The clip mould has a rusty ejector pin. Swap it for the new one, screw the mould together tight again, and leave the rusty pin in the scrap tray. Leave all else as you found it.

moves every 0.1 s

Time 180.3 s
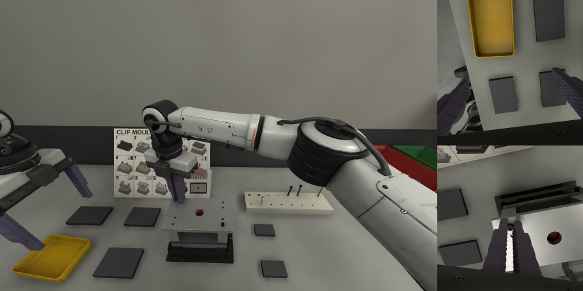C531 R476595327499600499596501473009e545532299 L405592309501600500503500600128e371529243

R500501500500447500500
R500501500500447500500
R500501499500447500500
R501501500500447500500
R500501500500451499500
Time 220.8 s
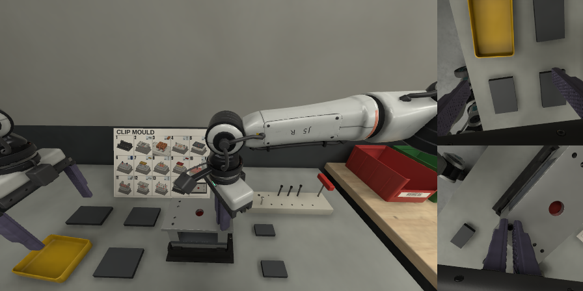C531 R508596308501600501442500581009e582518296 L405592309501600500503500600128e371529243

R500500500500449500500
R500500500500448500500
R500500500500448500500
R500500500500448500500e500506502
R500500500500447500500
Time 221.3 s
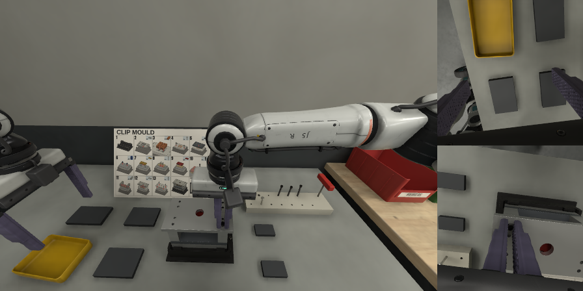C531 R508596307500600501400500495009e583523298 L405592309501600500503500600128e371529243

R500500500500447500500
R500500500500448500500
R500500500500448500500
R500500500500448500500
R500499500500448500500
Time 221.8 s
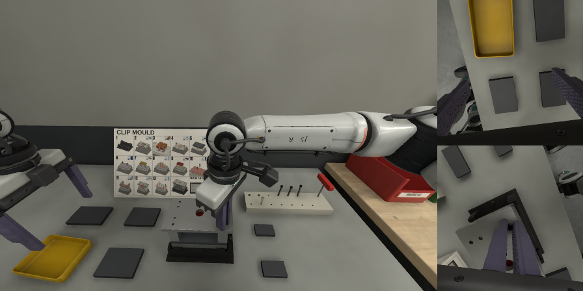C531 R508596307499600501451500413009e583528299 L405592309501600500503500600128e371529243

R500500500500448500500
R500500500500447500500e498504501
R500500500500447500500
R500500500500448500500
R500500500500448500500
